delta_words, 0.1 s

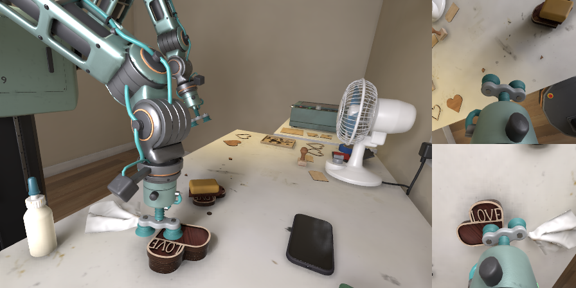R -79 259 326, -1 100 -2, -100 -1 6, 0. L -39 149 730, 42 90 -14, -86 35 -38, 40. Camera 288, 2 28 96, 100 -7 0

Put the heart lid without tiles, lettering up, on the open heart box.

R left 1 down 1 tipleft 1 L right 0
